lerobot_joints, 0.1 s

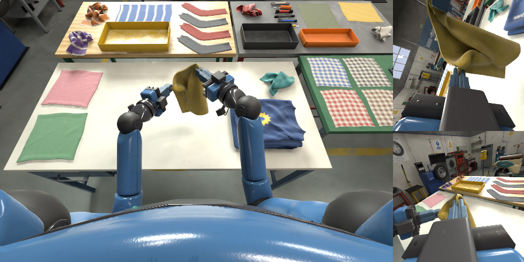R joints -12 3 127 34 -53 -25, 571 -11 1212, 78 62 -12, 62 -78 0, 3. L joints -2 -5 125 32 -50 -101, 571 110 1131, 87 -44 -24, -34 -17 -92, 4. Torso joints 759. Base. Head 0 62. Camera 95 0 1666, 47 0 -88, 0 -100 0
{"right_j1.pos": -11.8, "right_j2.pos": 3.3, "right_j3.pos": 126.8, "right_j4.pos": 34.1, "right_j5.pos": -52.9, "right_j6.pos": -25.5, "right_grip.pos": 3, "left_j1.pos": -1.6, "left_j2.pos": -5.2, "left_j3.pos": 125.3, "left_j4.pos": 32.3, "left_j5.pos": -50.3, "left_j6.pos": -100.7, "left_grip.pos": 4, "t1.pos": 758.9, "forward.pos": 0.0, "left.pos": 0.0, "turn_left.pos": 0.0, "pan.pos": 0.0, "tilt.pos": 61.8}

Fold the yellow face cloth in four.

{"right_j1.pos": -12.3, "right_j2.pos": 4.6, "right_j3.pos": 128.0, "right_j4.pos": 31.5, "right_j5.pos": -55.8, "right_j6.pos": -22.8, "right_grip.pos": 0, "left_j1.pos": -0.4, "left_j2.pos": -5.7, "left_j3.pos": 123.7, "left_j4.pos": 36.3, "left_j5.pos": -50.5, "left_j6.pos": -99.3, "left_grip.pos": 28, "t1.pos": 758.9, "forward.pos": 0.1, "left.pos": -0.1, "turn_left.pos": 0.0, "pan.pos": 0.0, "tilt.pos": 61.8}
